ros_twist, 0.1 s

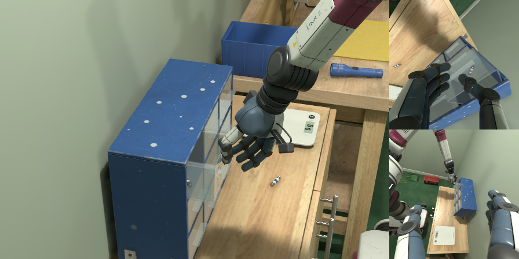R 441 -157 711, 13 81 -57, 94 7 32, 126, tips 0 -75 145, 23 74 147, 0 74 147, -23 74 147. L 540 327 273, 42 0 -91, 65 70 30, 16, tips 0 18 145, 23 -16 146, 0 -16 147, -23 -16 147. Camera 325 1346 1040, 23 -80 -56, -96 -27 -1

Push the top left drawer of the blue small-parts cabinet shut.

right_twist: {linear: {x: 0.000, y: 0.000, z: 0.000}, angular: {x: 0.00, y: 0.00, z: 0.00}}
right_gripper: {position: 0.126}
right_thumb: {thumb_x: 0.000, thumb_y: 0.000, thumb_z: 0.000}
right_index: {index_x: 0.000, index_y: 0.000, index_z: 0.000}
right_middle: {middle_x: 0.000, middle_y: 0.000, middle_z: 0.000}
right_ring: {ring_x: 0.000, ring_y: 0.000, ring_z: 0.000}
left_twist: {linear: {x: 0.125, y: -0.004, z: 0.003}, angular: {x: 0.00, y: 0.00, z: 0.00}}
left_gripper: {position: 0.016}
left_thumb: {thumb_x: 0.000, thumb_y: 0.000, thumb_z: 0.000}
left_index: {index_x: 0.000, index_y: 0.000, index_z: 0.000}
left_middle: {middle_x: 0.000, middle_y: 0.000, middle_z: 0.000}
left_ring: {ring_x: 0.000, ring_y: 0.000, ring_z: 0.000}
